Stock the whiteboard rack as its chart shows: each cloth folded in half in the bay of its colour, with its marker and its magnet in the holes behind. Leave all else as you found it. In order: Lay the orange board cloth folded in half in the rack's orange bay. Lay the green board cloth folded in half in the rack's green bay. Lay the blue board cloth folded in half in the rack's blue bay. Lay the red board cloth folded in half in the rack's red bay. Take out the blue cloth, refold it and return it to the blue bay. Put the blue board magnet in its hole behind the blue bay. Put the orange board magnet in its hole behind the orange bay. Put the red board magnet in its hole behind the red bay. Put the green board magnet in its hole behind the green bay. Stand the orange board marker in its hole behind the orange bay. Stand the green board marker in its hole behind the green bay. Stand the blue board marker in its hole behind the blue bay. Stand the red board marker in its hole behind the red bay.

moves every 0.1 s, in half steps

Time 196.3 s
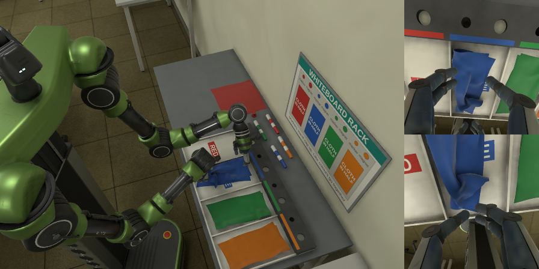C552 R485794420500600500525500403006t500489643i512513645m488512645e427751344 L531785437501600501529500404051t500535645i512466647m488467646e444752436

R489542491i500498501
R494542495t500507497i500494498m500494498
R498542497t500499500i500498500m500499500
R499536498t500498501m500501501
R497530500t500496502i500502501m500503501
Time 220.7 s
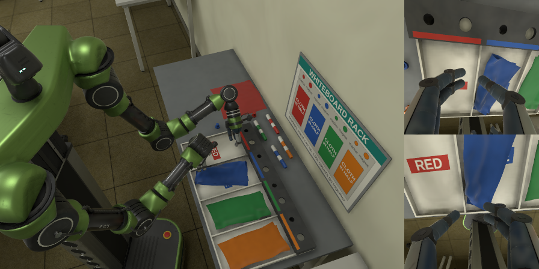C552 R483786431500600501530501405042t500470646i512529646m488529646e431747352 L525784460504599491529490405023t500521646i512481647m488481646e442751444

R517518448471500491500
R518524447471500491500
R516530451474500492500
R513534456480500493500
R509538464484500495500
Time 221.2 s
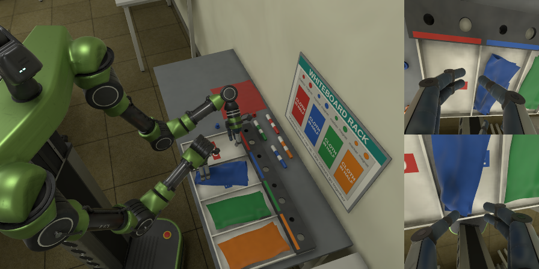C552 R486790421505599484530483406042t500470646i512529646m488529646e431747352 L525784460504599491529490405023t500521646i512481647m488481646e442751444

R506540471
R504540478493500498500
R503542483
R502540489
R500538493
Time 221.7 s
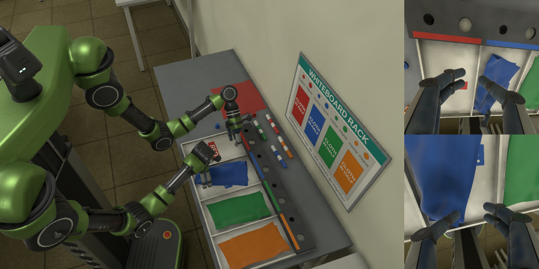C552 R488799416507597477529476407042t500470646i512529646m488529646e430748350 L525784460504599491529490405023t500521646i512481647m488481646e442751444

R499528496
R498520497
hold
hold
hold
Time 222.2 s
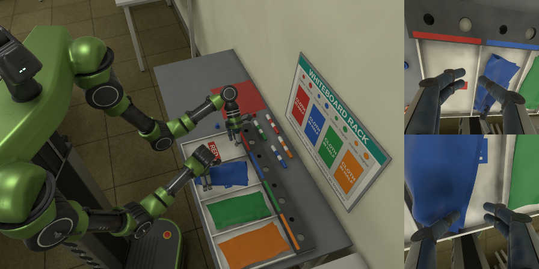C552 R488804416507597477529476407042t500470646i512529646m488529646e430748350 L525784460504599491529490405023t500521646i512481647m488481646e442751444

hold
R499500496
R501500492
R505500486
R507500482
R509500479
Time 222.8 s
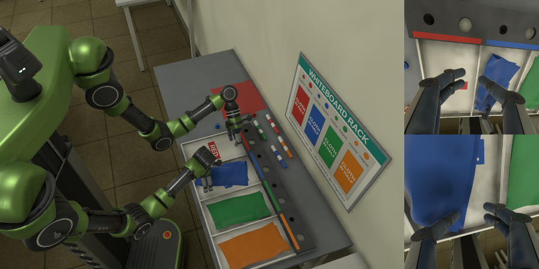C552 R489804414507597477529476407042t500470646i512529646m488529646e430748349 L525784460504599491529490405023t500521646i512481647m488481646e442751444

R511500475
R511500475
R511500475
R511500475
R511500475
